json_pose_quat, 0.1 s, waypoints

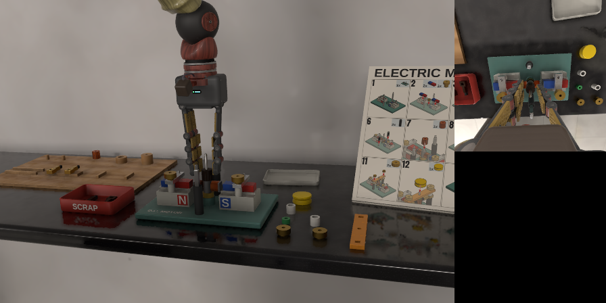R 440 -483 100, 0 0 -100, -28 -96 0, 31. Camera -516 -565 376, 97 4 -26, 3 -100 -5
{"arm": {"position": [0.440, -0.483, 0.100], "rotation": [0.000, -0.990, 0.141, 0.000], "gripper": 0.031}}

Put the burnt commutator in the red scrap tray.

{"arm": {"rotation": [-0.001, -0.990, 0.140, -0.001], "gripper": 0.016}}
